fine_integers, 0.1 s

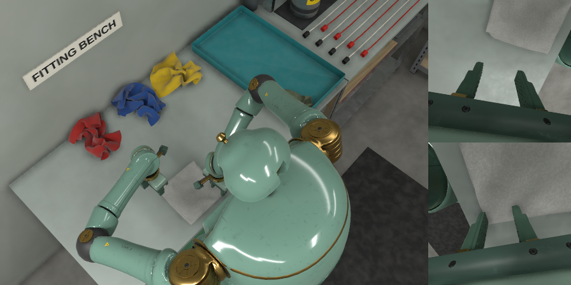R 324 -87 775, -2 0 -100, 100 0 -2, 40. L 445 103 920, 0 -6 -100, -100 0 0, 52. Base. Camera -127 427 2330, 34 -36 -87, -73 -69 1
32443,-8663,77508,-22128,-22136,218,3999,44503,10338,91999,21968,-21919,623,5162,0,0,0

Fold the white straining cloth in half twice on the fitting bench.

32273,-8825,78192,-22107,-22136,302,3995,44512,10341,92004,21969,-21928,616,5162,6,7,2
